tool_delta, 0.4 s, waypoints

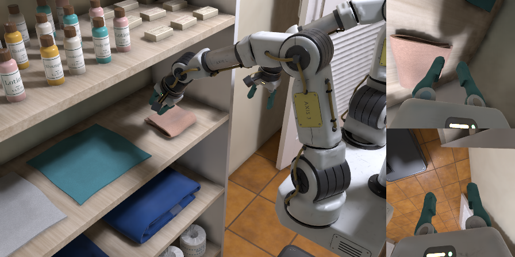R 212 641 1059, -15 98 12, -77 -19 61, 56. L -105 602 961, -46 81 36, -64 -59 50, 22. Camera 1566, 0 58 81, 100 0 0

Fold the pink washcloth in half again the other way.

R500500500 L501497497500499500500
